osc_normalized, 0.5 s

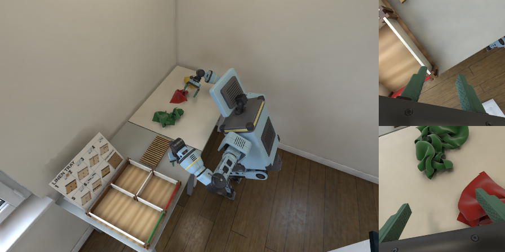R 657 -212 925, 17 69 -70, 98 -18 6, 110. L 378 517 990, 0 0 -100, -71 -71 0, 50. Base. Camera 46 1110 2191, 26 -59 -77, -89 -45 4

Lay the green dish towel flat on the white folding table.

[0.087, 0.527, -0.157, -0.528, 0.012, 0.114, -1.00, 0.000, 0.000, 0.000, 0.000, 0.000, 0.000, 0.09, 0.000, 0.000, 0.000]
